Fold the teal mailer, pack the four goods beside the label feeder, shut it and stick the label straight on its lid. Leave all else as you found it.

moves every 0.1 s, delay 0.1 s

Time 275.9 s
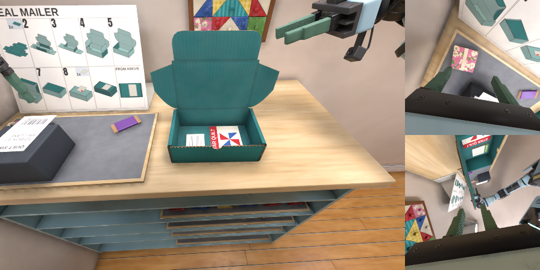C545 R540523344405532495504495400036e619534281 L376560335500600499592500539091e374520259 E497546

L491510500
L492510499500500500497
L493513498500500500500
L494517498
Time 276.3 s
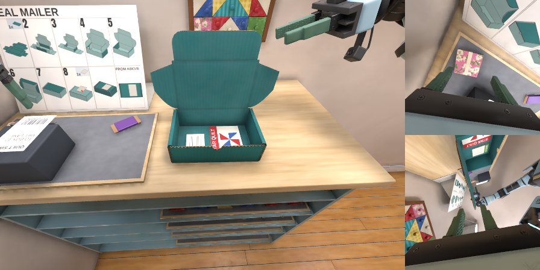C545 R540523344405532495504495400036e619534281 L372564334500600500592500538088e373522259 E497546

L495518499
L495517499500501500500
L497514500
L499511500
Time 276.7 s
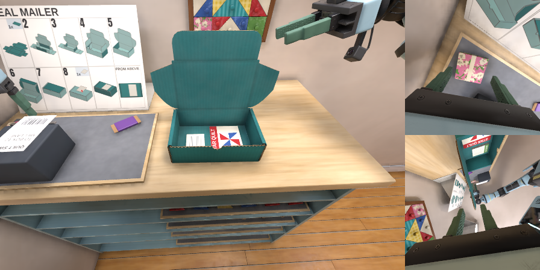C545 R540523344405532495504495400036e619534281 L370571334500600500593501537088e372525257 E497546

L500509500
L500509500
L500510500
L500510500
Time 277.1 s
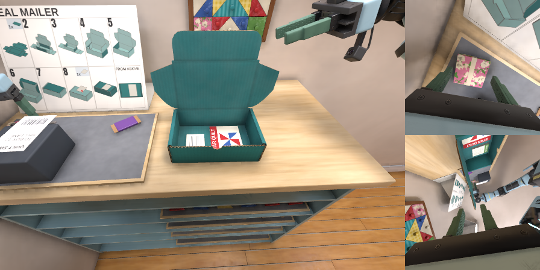C545 R540523344405532495504495400036e619534281 L370576334500600500593501537088e371527257 E497546

L499508500
L499506500
L500505500
L500505500
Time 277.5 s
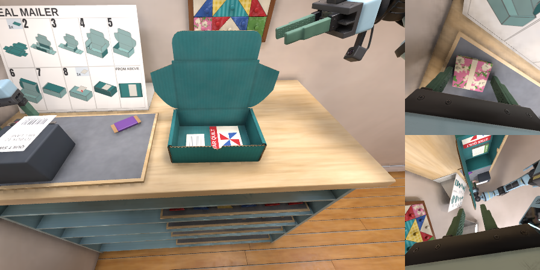C545 R540523344405532495504495400036e619534281 L369579334500600500593501537088e371529257 E497546

L500503500
hold
hold
L500500500500500500496
hold
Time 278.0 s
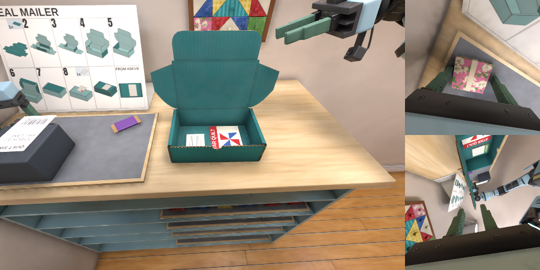C545 R540523344405532495504495400036e619534281 L370580334500600500593501537088e370529257 E497546

L500500500500500500496
L500500500500500500496
L500500500500500500496
hold
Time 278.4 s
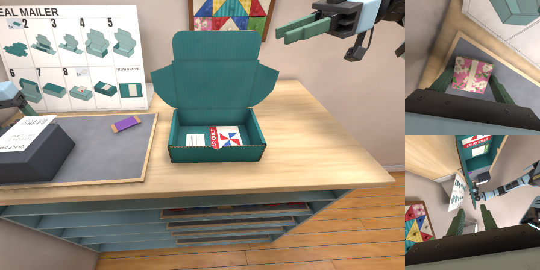C545 R540523344405532495504495400036e619534281 L369580334499600500593501537079e370529257 E497546

L500500500500500500496
hold
L500500500500500500496
hold
L500500500500500500496
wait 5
L500497500
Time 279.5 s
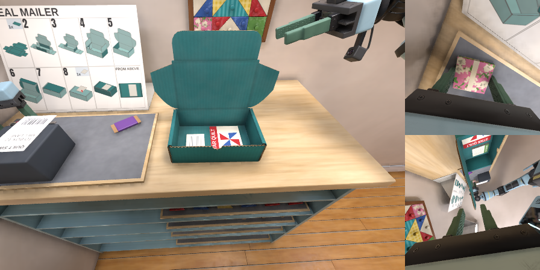C545 R540523344405532495504495400036e619534281 L369580334499600500593501537074e370529257 E497546

L500493500
L500491500
L500490500
L501487500
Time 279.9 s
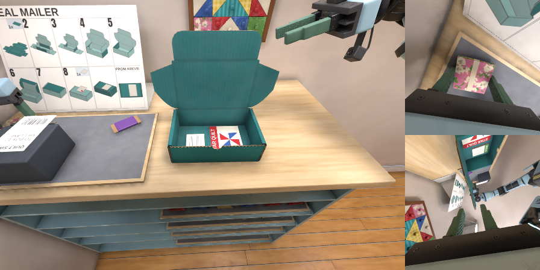C545 R540523344405532495504495400036e619534281 L369577334499600500593501537074e371528257 E497546

L502484500e503490501
L502482500
L501481500
L501481501
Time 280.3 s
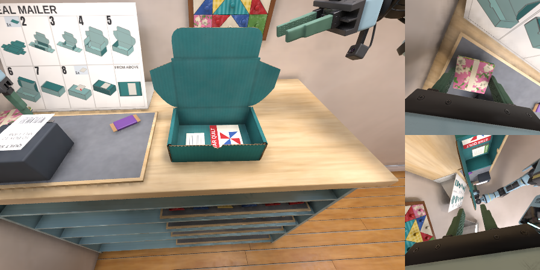C545 R540521344405532495504495400036e619533281 L370569333499600500593501537074e372524257 E497546

L502482501
L508481502
L514479503
L517478504
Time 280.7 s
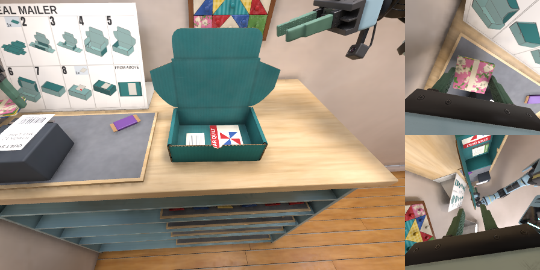C545 R540521344405532495504495400036e619533281 L372561334499600500593501537074e373521258 E497546

L519479504
L531486505
L543494505
L549498506500501500500
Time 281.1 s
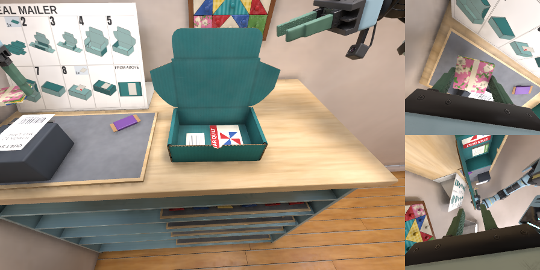C545 R540521344405532495504495400036e619533281 L384553336499600500593501537074e377517261 E497546

L550497506500502499500e512493511
L549497504
L547498501500501500500
L544501495500503500500
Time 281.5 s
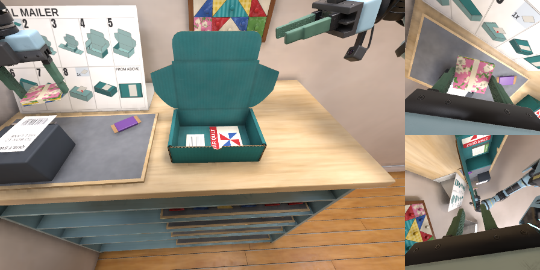C545 R540523344405532495504495400036e619534281 L405554339499600500594501535074e382516266 E497546

L543501488500504499500
L543502484500504499500e505495502
L542502485500505500500
L542502485500505500500
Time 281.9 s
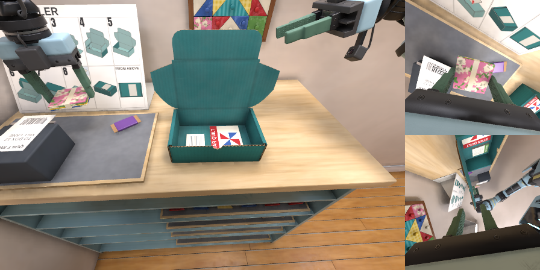C545 R540522344405532495504495400036e619533281 L424554333499600500595501530074e385514268 E497546

L542502485499504499500
L542504484499504499500
L542504484500505500500e513494509
L546503488500505500500
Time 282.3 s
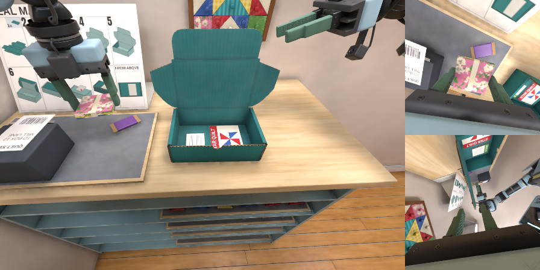C545 R540522344405532495504495400036e619534281 L442555327500600499597501524074e389513271 E497546

L550502492500505500500
L552504494500506500500e531495517
L553502494500506499500
L551501493500505499500
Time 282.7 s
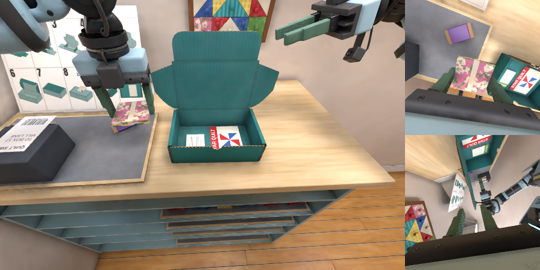C545 R540523344405532495504495400036e619534281 L463557323499600500599501515074e400511278 E497546

L550502494500505500500
L549502498500504500500e540496512
L549503502500503500500
L547502503500502500500
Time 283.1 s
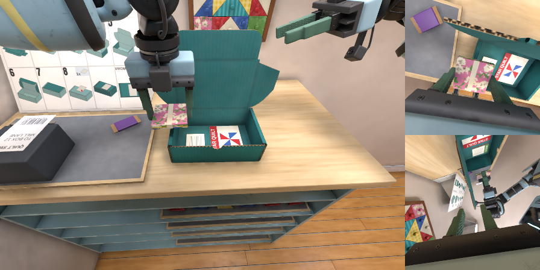C545 R540522344405532495504495400036e619533281 L485557322499600499600501509074e416508284 E497546

L547501502500502499500
L547502502501503499500
L545503502e543501503
L534508502
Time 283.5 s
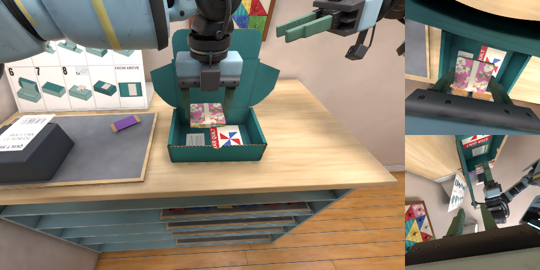C545 R540522344405532495504495400036e619534281 L506558323499600499600501505074e435509288 E497546

L521514503500501500500
L515518505
L514516505
L509510502
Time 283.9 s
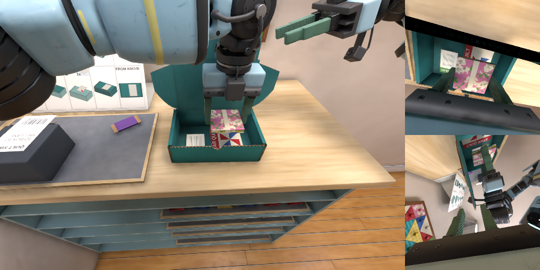C545 R540523344405532495504495400036e619534281 L515564325499600499600501504074e447513289 E497546

hold
hold
hold
L500506501
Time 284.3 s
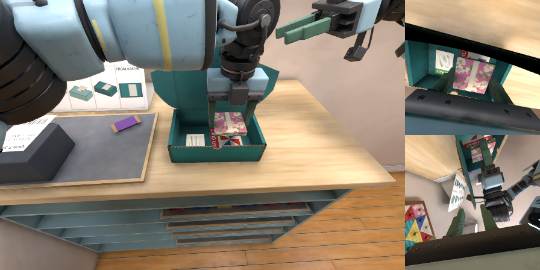C545 R540523344405532495504495400036e619534281 L517566325499600499600501504074e449514289 E497546

L500513501
L500517501
L500516501
L500515501
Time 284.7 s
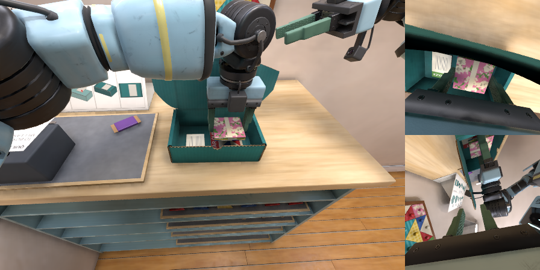C545 R540523344405532495504495400036e619534281 L517571325499600499600501504074e449517290 E497546

L501514501
L501514500
L500513499
L500508500
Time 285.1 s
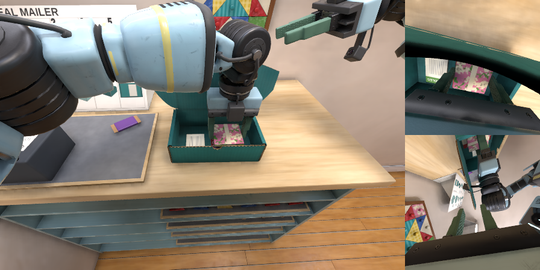C545 R540523344405532495504495400036e619534281 L517578325499600499600501504074e449520291 E497546

hold
L500500500
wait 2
L499500500
L499501500
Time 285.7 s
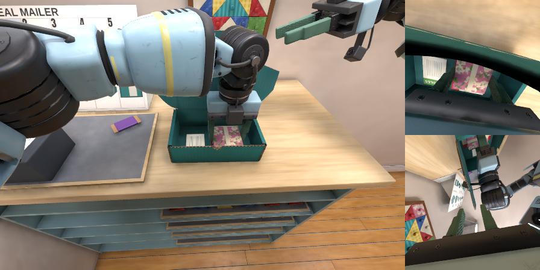C545 R540523344405532495504495400036e619534281 L517579325499600499600501504074e448521291 E497546

L500502500
L500502500
L500502500
hold
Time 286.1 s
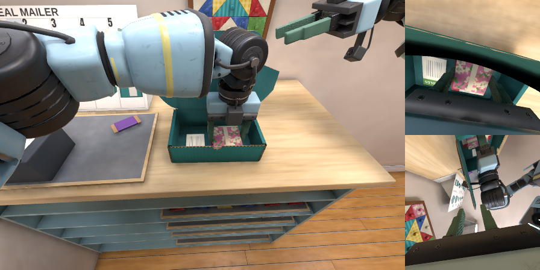C545 R540523344405532495504495400036e619534281 L517580325499600499600501504074e448521291 E497546

L500500500
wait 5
L500500500500500500514
L499500500500500500508
hold
